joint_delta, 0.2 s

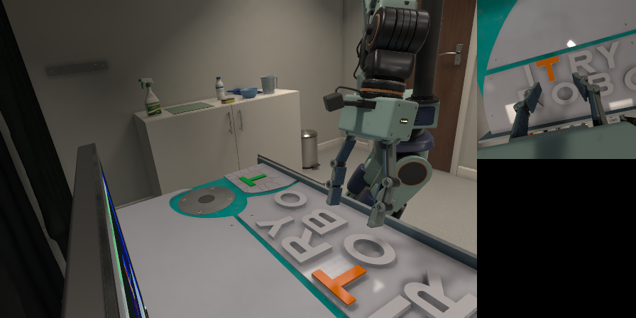R joints -79 49 10 74 -25 47 55, 141 657 133, 20 20 -96, 71 -70 0, 78. Torso joints 379. Camera 176 1119 398, 32 -88 -34, -95 -30 -12

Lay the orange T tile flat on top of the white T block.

R498489500510500507501533
